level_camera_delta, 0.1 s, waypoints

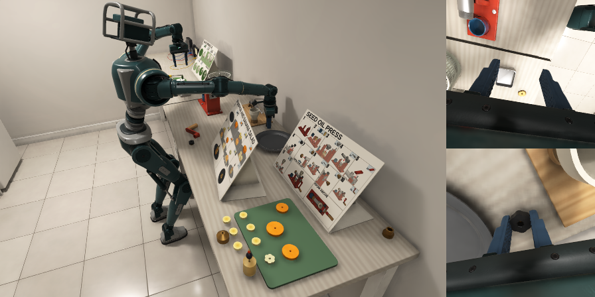R 223 762 1372, 0 100 0, 2 0 100, 28. L -297 495 1747, 0 100 0, -95 0 -31, 62. Base. Camera 785, -3 55 83, 100 5 0

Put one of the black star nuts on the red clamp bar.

R500485500500500500494 L500501500500499500500 B500500500
